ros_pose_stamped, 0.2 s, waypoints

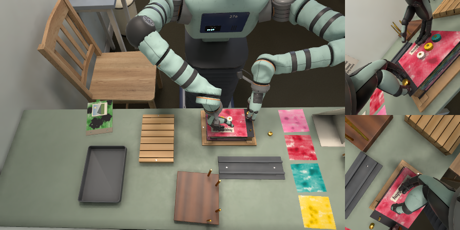R 549 -1 91, 18 80 -57, -13 -56 -82, 37, tips 13 15 105, 20 63 105, 6 65 105. L 480 100 72, -1 -1 -100, -100 9 1, 20, tips 12 -24 105, 20 -56 105, 5 -56 105. Base. Camera 892 -164 883, -45 -6 -89, -2 100 -5
right_pose: {position: {x: 0.5492, y: -0.0009, z: 0.0915}, orientation: {x: -0.881, y: 0.098, z: -0.050, w: 0.461}}
right_gripper: {position: 0.0367}
right_thumb: {thumb_x: 0.0129, thumb_y: 0.0149, thumb_z: 0.1049}
right_index: {index_x: 0.0198, index_y: 0.0634, index_z: 0.1053}
right_middle: {middle_x: 0.0057, middle_y: 0.0651, middle_z: 0.1052}
left_pose: {position: {x: 0.4801, y: 0.0996, z: 0.0724}, orientation: {x: 0.675, y: -0.738, z: -0.001, w: 0.009}}
left_gripper: {position: 0.0195}
left_thumb: {thumb_x: 0.0124, thumb_y: -0.0237, thumb_z: 0.1048}
left_index: {index_x: 0.0199, index_y: -0.0561, index_z: 0.1052}
left_middle: {middle_x: 0.0053, middle_y: -0.0556, middle_z: 0.1052}
base: {forward: 0.0000, left: 0.0000, turn_left: 0.000}

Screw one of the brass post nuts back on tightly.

right_pose: {position: {x: 0.5499, y: -0.0015, z: 0.0884}, orientation: {x: -0.879, y: 0.098, z: -0.051, w: 0.464}}
right_gripper: {position: 0.0413}
right_thumb: {thumb_x: 0.0129, thumb_y: 0.0154, thumb_z: 0.1048}
right_index: {index_x: 0.0198, index_y: 0.0636, index_z: 0.1054}
right_middle: {middle_x: 0.0064, middle_y: 0.0736, middle_z: 0.1060}
left_pose: {position: {x: 0.4805, y: 0.0991, z: 0.0723}, orientation: {x: 0.822, y: -0.570, z: -0.002, w: 0.002}}
left_gripper: {position: 0.0105}
left_thumb: {thumb_x: 0.0123, thumb_y: -0.0291, thumb_z: 0.1047}
left_index: {index_x: 0.0199, index_y: -0.0512, index_z: 0.1052}
left_middle: {middle_x: 0.0052, middle_y: -0.0507, middle_z: 0.1052}
base: {forward: 0.0000, left: 0.0001, turn_left: 0.000}
